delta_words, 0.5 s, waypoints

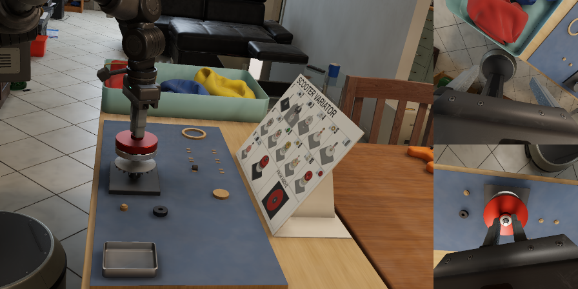R -126 473 1115, 0 100 0, -48 0 88, 24. L -319 299 1624, 0 100 0, 52 0 -85, 110. Base. Camera 623, 5 40 92, 99 -13 0

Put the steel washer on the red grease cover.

R right 0 open 10 L right 0 B500500500
